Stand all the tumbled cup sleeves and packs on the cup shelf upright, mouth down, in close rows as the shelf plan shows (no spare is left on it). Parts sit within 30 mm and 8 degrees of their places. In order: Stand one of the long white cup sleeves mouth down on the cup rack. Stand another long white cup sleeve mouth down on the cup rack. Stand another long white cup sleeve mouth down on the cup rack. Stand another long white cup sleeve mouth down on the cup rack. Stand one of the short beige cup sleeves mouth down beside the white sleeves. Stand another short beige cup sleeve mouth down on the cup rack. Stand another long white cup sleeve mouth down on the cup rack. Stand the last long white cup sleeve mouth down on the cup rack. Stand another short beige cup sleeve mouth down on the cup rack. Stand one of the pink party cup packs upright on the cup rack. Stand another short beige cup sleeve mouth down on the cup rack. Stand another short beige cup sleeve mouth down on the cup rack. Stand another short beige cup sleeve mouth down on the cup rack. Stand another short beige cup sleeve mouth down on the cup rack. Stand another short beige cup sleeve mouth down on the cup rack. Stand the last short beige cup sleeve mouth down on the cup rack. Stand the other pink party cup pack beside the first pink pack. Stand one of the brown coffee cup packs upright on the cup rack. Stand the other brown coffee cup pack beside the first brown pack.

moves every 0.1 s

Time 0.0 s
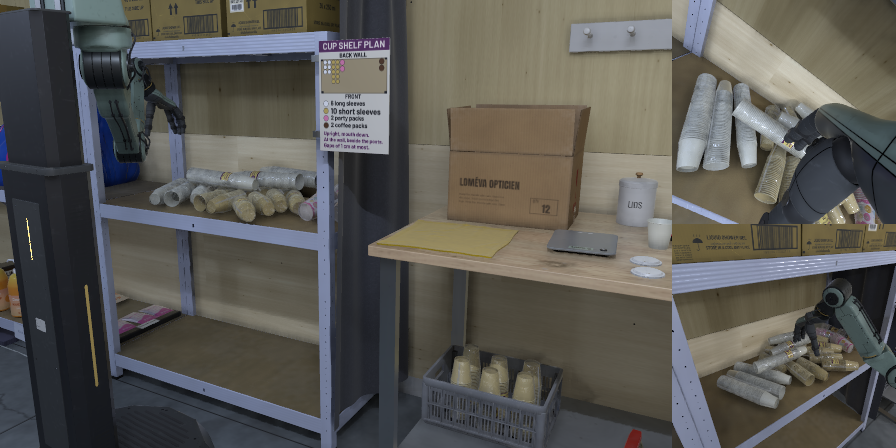C513 R333540828501600497556502583115t519487648i527625649m505626650r484626645e331548742

hold
R500503500
R500510500e500510500
R500518500e500519500
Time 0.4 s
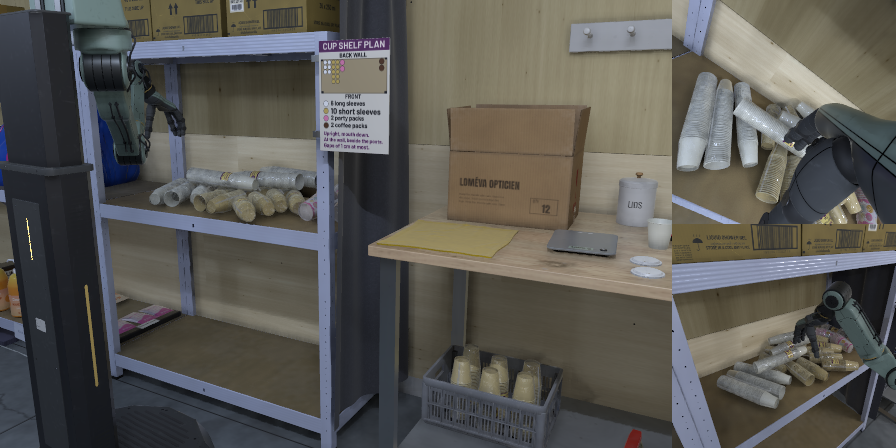C513 R333543828501600497556502583115t519487648i527625649m505626650r484626645e331550742

R500523500e500523500
R500523500e500523499
R500521500e500521500
R500514500e500516502
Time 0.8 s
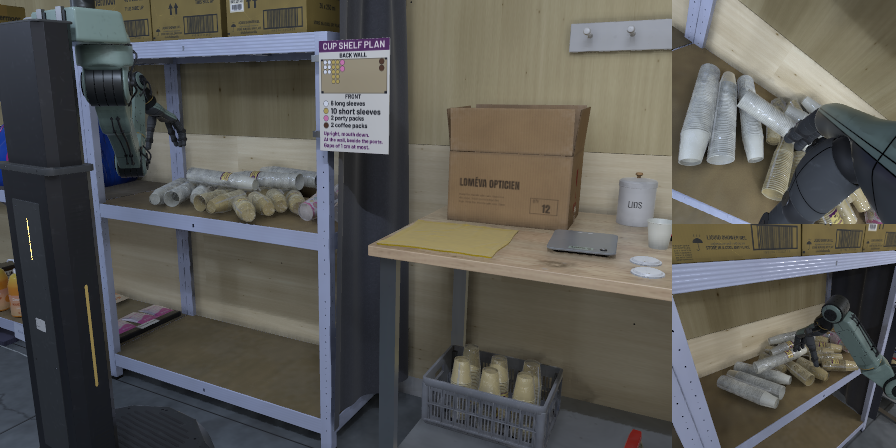C513 R332553828501600497556502583115t519487648i527625649m505626650r484626645e331560742

hold
hold
hold
hold
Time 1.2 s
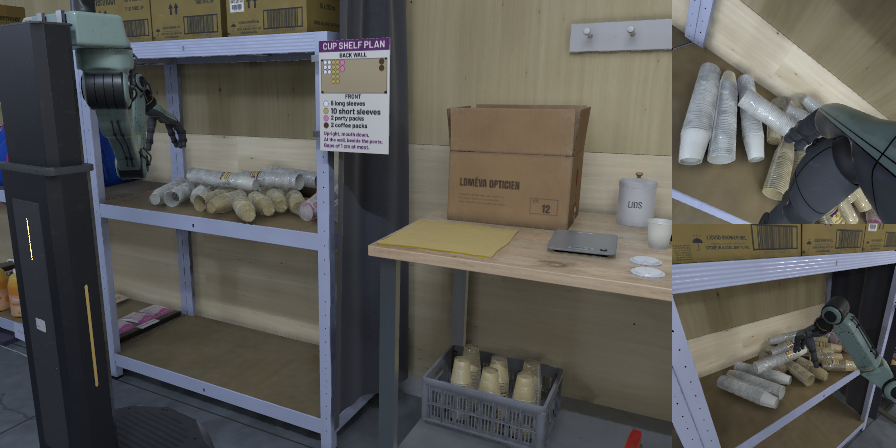C513 R332553828501600497556502583115t519487648i527625649m505626650r484626645e331562742

hold
R507497491501502495500
R515494481503504489500
R521490472503507485500
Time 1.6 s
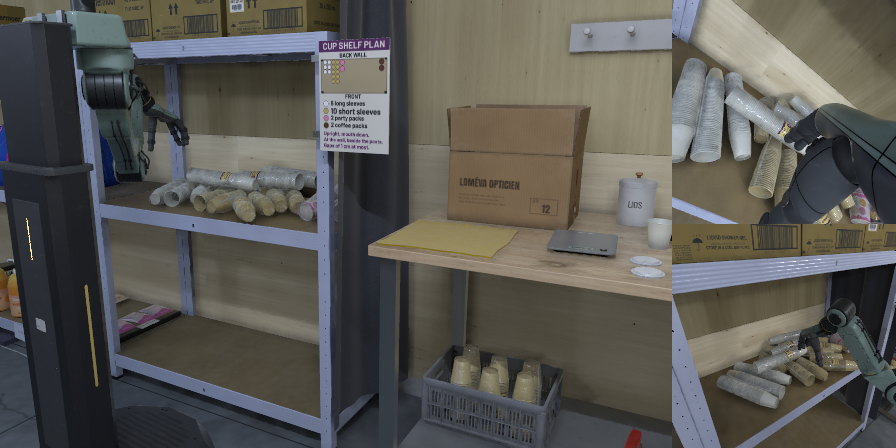C513 R337551823511599500559493581115t519487648i527625649m505626650r484626645e330565740

R526486466502509482500
R531484460501511480500
R535483456499513481500
R536483454497514483500
